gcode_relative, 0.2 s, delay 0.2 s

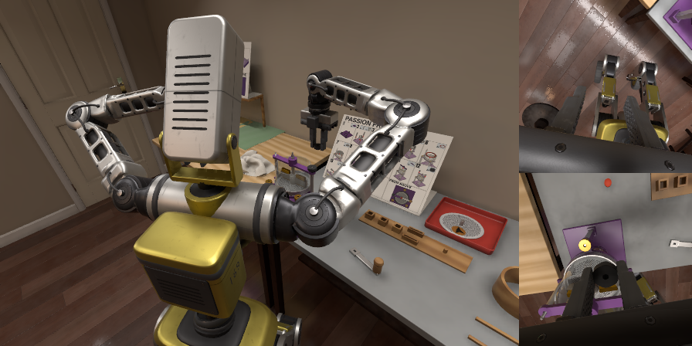R 461 -175 293, 1 0 -100, -44 -90 0, 28. L 246 174 323, 0 0 -100, -4 -100 0, 48. Base. Camera -339 -269 704, 78 31 -54, 31 -95 -10

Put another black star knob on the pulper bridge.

T1 G91 G1 X-3.4 Y36.5 Z4.4 A0.1 B-0.1 C17.6 S0.0
